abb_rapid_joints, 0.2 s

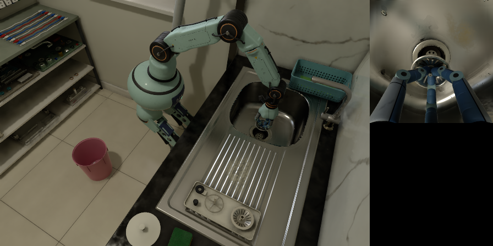R joints -2 44 87 0 39 -13, 535 21 717, 0 0 -100, 97 26 0, 1, tips 0 -10 145, 6 4 145, -7 5 145. Torso joints 182. Base. Camera 559 -893 1714, -31 56 -77, 88 47 -1
MoveAbsJ [-2.0,43.7,86.7,-0.4,38.8,-12.7], vmax, fine, tool0;
g_MoveTo 1.3;
Set_thumb [0.0,-10.4,145.4];
Set_index [5.6,4.4,144.8];
Set_middle [-7.0,4.5,144.5];
Set_torso [182.5];
Set_base [0.0,0.0,0.0];

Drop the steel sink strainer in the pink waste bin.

MoveAbsJ [-1.5,41.0,88.3,-0.2,39.8,-13.0], vmax, fine, tool0;
g_MoveTo 0.6;
Set_thumb [0.0,2.9,138.0];
Set_index [-6.6,-10.2,133.8];
Set_middle [8.2,-4.6,133.7];
Set_base [-0.1,-0.2,0.0];
